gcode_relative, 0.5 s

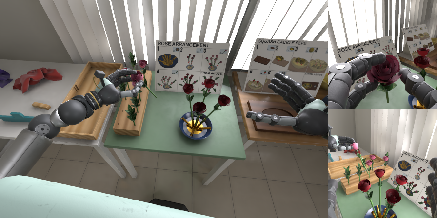R 461 -217 408, 54 84 -7, 84 -52 14, 126, tips 0 -75 145, 23 74 147, 0 74 147, -23 74 147. L 532 202 348, 82 -58 -4, -58 -81 -11, 45, tips 0 33 145, 23 -5 145, 0 -29 147, -23 -12 147. Base. Camera 125 14 739, 59 11 -80, 18 -98 0

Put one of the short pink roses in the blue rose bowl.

T1 G91 G1 X0.1 Y-0.4 Z-0.1
T2 G91 G1 X-32.3 Y-81.8 Z-74.6 A-7.8 B2.0 C0.3 S29.5
T2 M100 (index) 0.0 -2.0 1.1
T2 M100 (ring) 0.0 -0.4 1.0
